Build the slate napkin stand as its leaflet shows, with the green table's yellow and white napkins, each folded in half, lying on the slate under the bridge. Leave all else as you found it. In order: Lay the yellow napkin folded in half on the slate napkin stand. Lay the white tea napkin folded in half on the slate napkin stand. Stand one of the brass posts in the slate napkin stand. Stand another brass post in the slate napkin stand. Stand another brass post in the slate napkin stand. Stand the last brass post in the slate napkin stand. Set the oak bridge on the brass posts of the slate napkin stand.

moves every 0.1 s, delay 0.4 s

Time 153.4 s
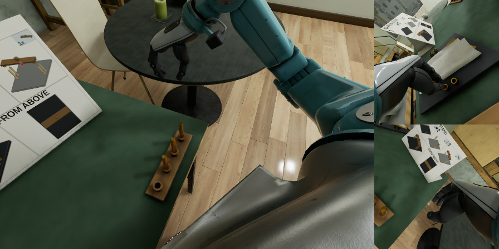C556 R490577338500600500402500522030t515525624i521569626m504570625e568575327 L331602193500600501467500406000t515465624i521455624m504445626e387541158 E463555

Lt500508500i501483502m500492500
Lt500508500i501477501m500491499
Lt500505500i500481500
Lt500501500i500494500
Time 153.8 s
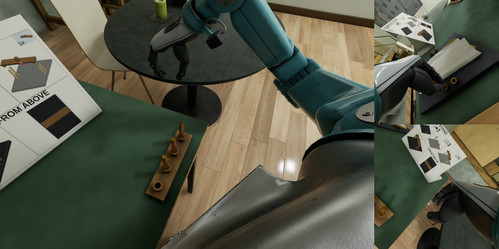C556 R491577338500600500402500522030t515525624i521569626m504570625e568575327 L331602193500600500467500406005t515467624i521452624m504442626e387541158 E463555

Lt500499500
Li500503501
L500495500
L500484500
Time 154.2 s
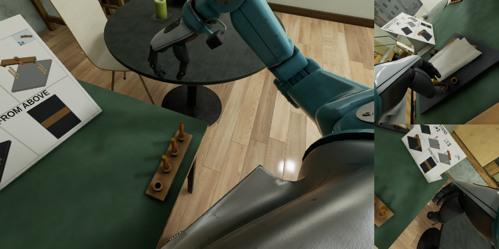C556 R491577338500600500402500522030t515525624i521569626m504570625e569575327 L331602193500600501467500406026t515474624i521431624m504434625e387541158 E463555

L503473502
L509467506500501500500
L519470514500503500500
L532483524500506500500
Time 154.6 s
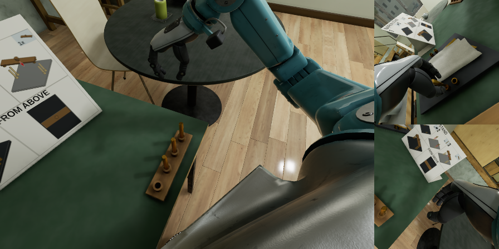C556 R491577338500600500402500522030t515525624i521569626m504570625e569575327 L331600193500600500467500406025t515473624i521434625m504433625e387541158 E463555

L542493530500507499500i500499500
L546497532500507499500
L546498533500507499500
L546498533500508499500
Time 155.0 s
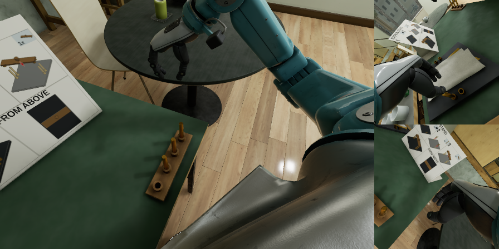C556 R491577338500600500402500522030t515525624i521569626m504570625e569575327 L337588197499600500464500407025t515473624i521434625m504433625e389539153 E463555

L546498534501508499500
L546498534501508499500
L546498533501507499500
L546498533501507499500
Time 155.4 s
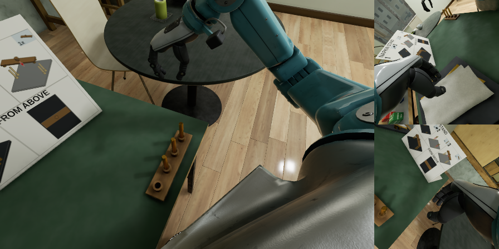C556 R491577338500600500402500522030t515525624i521569626m504570625e568575327 L356586211499600499454499411025t515473624i521433625m504433625e394538145 E463555

L546498533501507499500t500501500
L547498532500507499500
L547498531500506499500
L548499530501506499500
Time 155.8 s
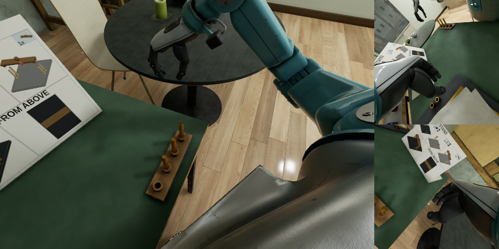C556 R491577338500600500402500522030t515525624i521569626m504570625e569575327 L375585225499600500445499417025t515473624i521433625m504433625e394538145 E463555

L548500528501506500500
L548500528500505500500e485500528
L549500528500504499500e485498534
L549500527501504499500e486497538
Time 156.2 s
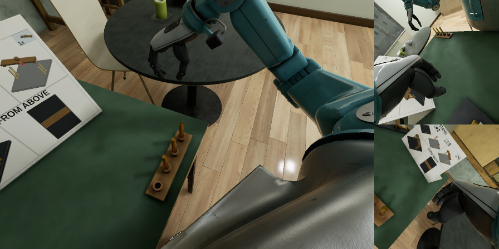C556 R491577338500600500402500522030t515525624i521569626m504570625e568575327 L395584238500600499437499422026t515474624i521433625m504433625e390538151 E463555

L549501527501505499500e486498542
L549500527501505500500
L549500528500505500500
L549500528500504499500
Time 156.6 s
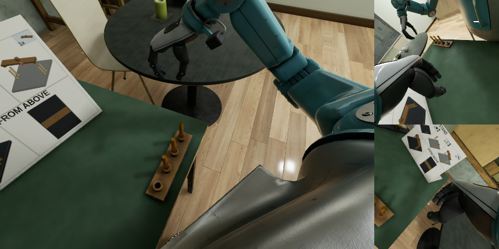C556 R490578338500600500402500522030t515525624i521569626m504570625e569575327 L416585250500600499432499427026t515474624i521433625m504433625e384539163 E463555

L549500527501504499500
L549500527501505500500e506495561
L549500528501505500500e512494562
L549500528500504499500e518496561
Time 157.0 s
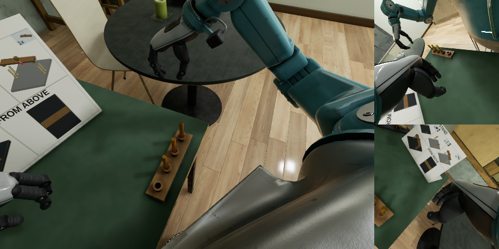C556 R491577338500600500402500522030t515525624i521569626m504570625e568575327 L437584262500600499426499432026t515474624i521433625m504433625e379537184 E463555

L548501527500504499500e522499558
L548500528501505500500e527499555
L547500527501505500500e531499551
L546500526501504499500e533500545
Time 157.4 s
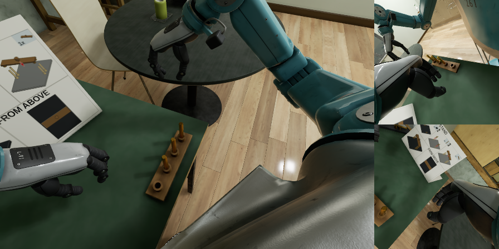C556 R490578338500600500402500522030t515525624i521569626m504570625e568575327 L458585274500600499422499438026t515474624i521433625m504433625e381536211 E463555

L537505521501503499500
L524511514
L512513506
L504508502500500500500
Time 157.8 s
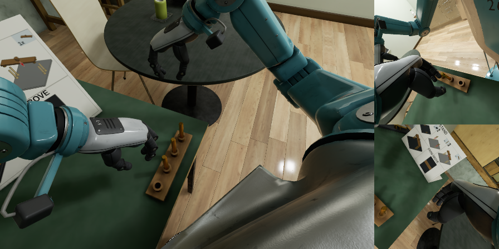C556 R491577338500600500402500522030t515525624i521569626m504570625e568575327 L479585285500600499418499443026t515474624i521433625m504433625e393534236 E463555

hold
hold
hold
hold
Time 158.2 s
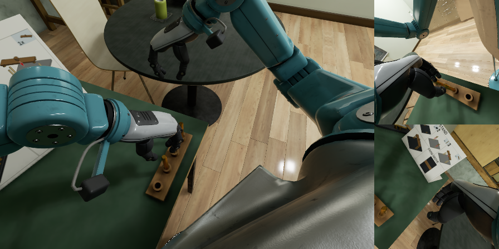C556 R491577338500600500402500522030t515525624i521569626m504570625e568575327 L488589290500600500417500445026t515474624i521433625m504433625e402537246 E463555

hold
L498508500t500499500
L497517500501500500500i500501500
L497523500t500495499i500503499m500501500
L499524500t500498500i500502500m500502500
L500521500t500497500i500502500m500501500
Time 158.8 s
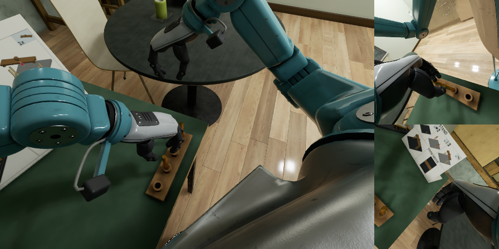C556 R491577338500600500402500522030t515525624i521569626m504570625e569575327 L488589290500600500416500445026t515474624i521433626m504433625e402537246 E463555

L500518500t501494498i499504499m500502499
L500510500t500501500i499500500m500501500
Lt500502500i500499500
hold
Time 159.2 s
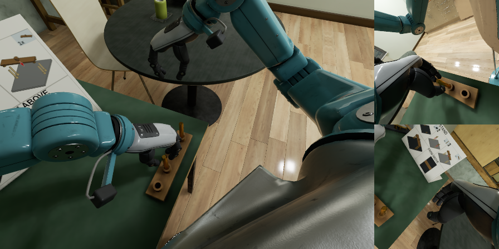C556 R491577338500600500402500522030t515525624i521569626m504570625e569575327 L487599290500600500416500445021t515471624i521435625m504434625e402543245 E463555

L500500500t500500501i500502500m500502500
Lt500497500i500504500m500505500
Lt500496500
Lt500495500i500504500m500505500
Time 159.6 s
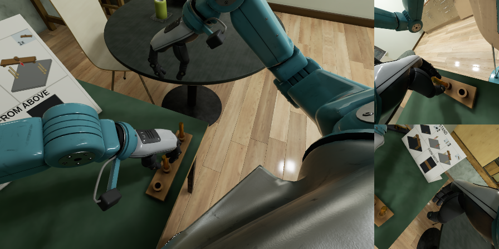C556 R491577338500600500402500522030t515525624i521569626m504570625e569575327 L487602290500600500416500445020t515470624i521436625m504435625e402546245 E463555

Li500504500m500505500
Lt500496500i500504500m500505500
Lt500496500i500504500m500505500
Lt500501500i500499500m500505500
Lt500499500i500501500m500501500
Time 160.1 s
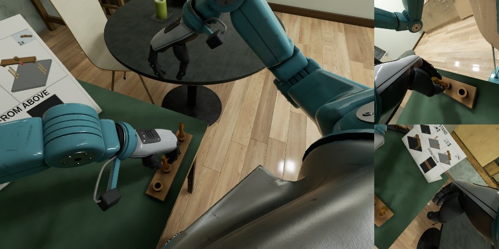C556 R491577338500600500402500522030t515525624i521569626m504570625e569575327 L487602290500600500416500445012t515467624i521440625m504440625e402546245 E463555

Lt500495498i500504498m500500499
Lt501491497i500507498m500500499
Lt500494498i500505498
Lt501496499i499504499
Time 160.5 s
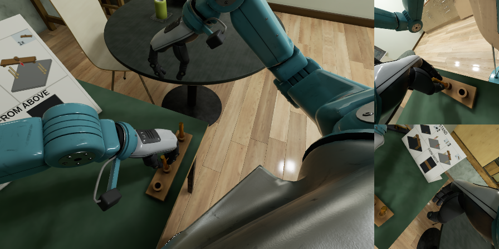C556 R491577338500600500402500522030t515525624i521569626m504570625e569575327 L487602290500600500416500445006t515465625i521442626m504446625e402546245 E463555

Lt501495499i499505499
E506500
E524498
Lt501494498i500506498m500502499 E552494
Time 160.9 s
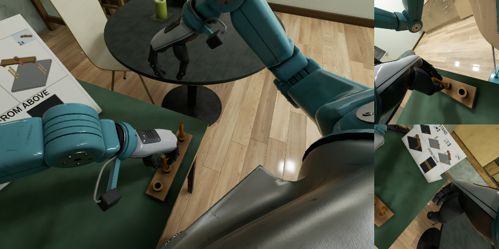C556 R491577338500600500402500522030t515525624i521569626m504570625e569575327 L487602290500600500416500445004t515463624i522442625m504446625e402546245 E463555

E582491
E611488
E633485
E649483
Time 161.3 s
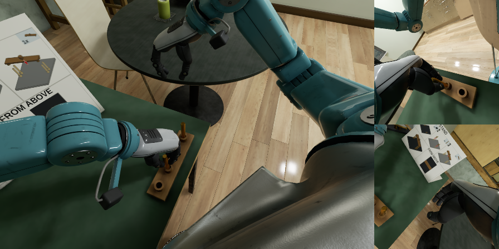C556 R494577339500600500403500525030t515525624i521569626m504570625e572575325 L489602290500600500415500448004t515464624i521443626m504446625e403546249 E465555

E656483
E655483
E645484
E627486
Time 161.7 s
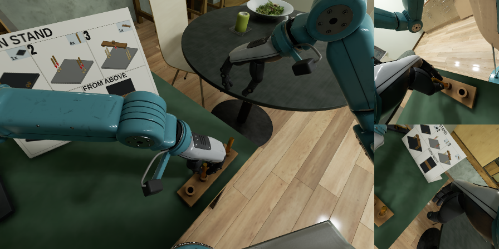C553 R541578331500600500423500564030t515525624i521569626m504570625e605576285 L516603289500600500401500489004t515464624i522443626m504447624e420547288 E490553

E602489
E571492
E540496
Lt502494499m501500500
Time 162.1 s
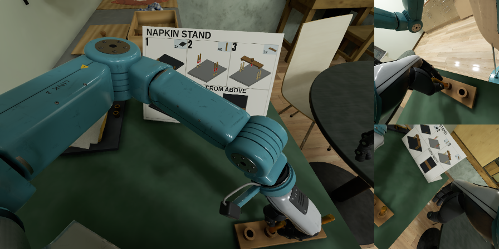C548 R596580282500600500481500598030t515525624i521569626m504570625e618578206 L550605265500600500416500554004t515464624i522443626m504447624e475549325 E529548

hold
hold
hold
hold
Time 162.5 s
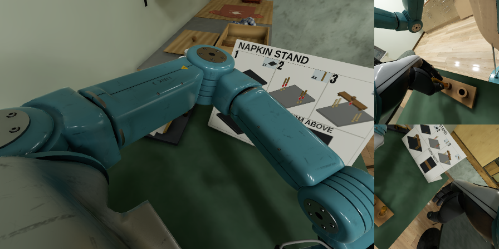C546 R609581243500600500517500598030t515525624i521569626m504570625e601579165 L560606244500600500441500581004t515464624i522443626m504447624e512549327 E550546

hold
L500490500
L499479502e499483502
L494474510500499500500
L487477520t502492498i499506498
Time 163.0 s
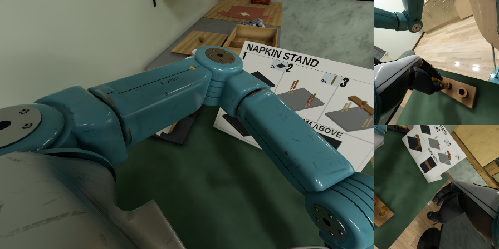C546 R609581241500600500520500598030t515525624i521569626m504570625e600579162 L561606243500600500443500582004t515464624i522443626m505447624e514549327 E552546

L480485534500499500500t502491497i499507497
L474492543500498501500t502490497i499508497m499502500
L471495547500498501500
L471495548500498500500m500502499e444496527
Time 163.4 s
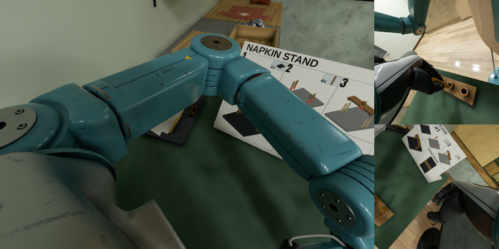C546 R609581241500600500520499598030t515525624i521569626m504570625e600579163 L559598246501600500442500582004t515464624i522443626m505447624e513544329 E552546

L471495548500498500500e441495522
L471496548500498501500
L471496547500498501500
L471496547501498501500
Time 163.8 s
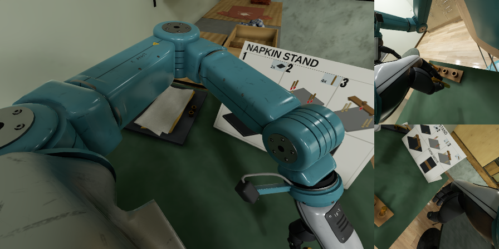C546 R609581241500600501520499598030t515525624i521569626m504570625e600579162 L548594264501600500440501580003t515463624i521443626m504448625e496542341 E552546

L471496548501498501500
L471496548500498501500
L471496548500498501500
L471496548500498501500
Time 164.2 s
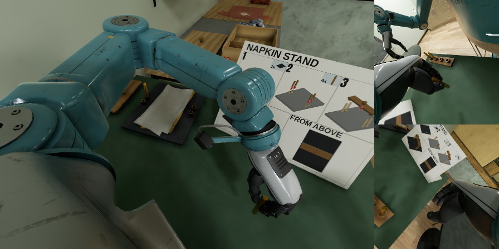C546 R609581241500600501520499598030t515525624i521569626m504570625e600579162 L536592284501600499438501578003t515463624i521443625m504448624e469541349 E552546

L471497548500497501500
L470497548501497501500
L468498547501497501500
L467499546500496501500
